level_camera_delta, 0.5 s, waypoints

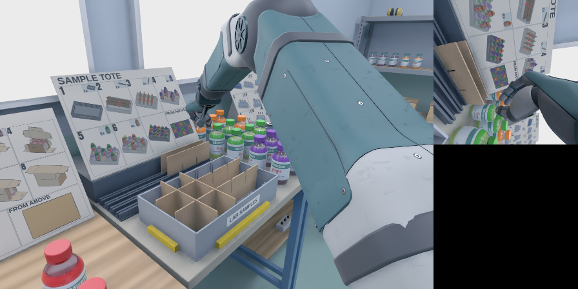R -32 266 846, 33 78 53, -76 -11 64, 12, tips 15 33 124, 22 60 125, 4 61 125. Base. Camera 412, 1 37 93, 100 -3 0

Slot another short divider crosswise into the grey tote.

R458533492497492496499t500500500m500500500
